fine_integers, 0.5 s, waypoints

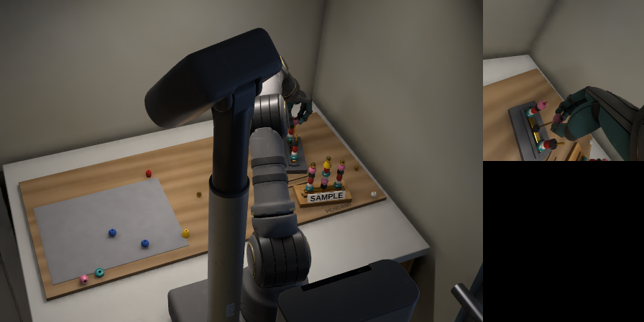R 545 -284 142, -1 4 -100, 12 -99 -4, 13, tips 13 26 104, 20 52 105, 6 51 105. Base. Camera -589 386 1160, 68 -31 -67, -38 -92 5
54461,-28434,14219,-30932,-1839,150,1276,1270,2589,10397,1986,5183,10509,551,5065,10494,0,0,0

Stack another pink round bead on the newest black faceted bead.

54458,-28403,9067,-30938,-1836,139,0,1378,3386,10198,1917,4741,10407,552,4760,10402,-15,-1,0
